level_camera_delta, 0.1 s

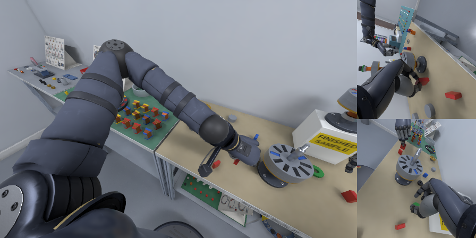R 559 382 157, -9 99 -8, -73 -1 69, 12, tips 15 28 124, 15 66 125, 6 43 74, -10 40 65, -22 39 59. L 219 400 225, 26 86 44, -86 0 51, 1, tips 15 -35 124, 16 -56 125, 7 -44 67, -10 -40 59, -21 -40 54. Base. Camera 522, 0 69 73, 100 0 0

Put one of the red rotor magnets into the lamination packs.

R521518489503483497501t500500500i500500500m500501499r500500501l500500501 L511472496498516502499t501488496i502513495m500500497r500499498l500500499
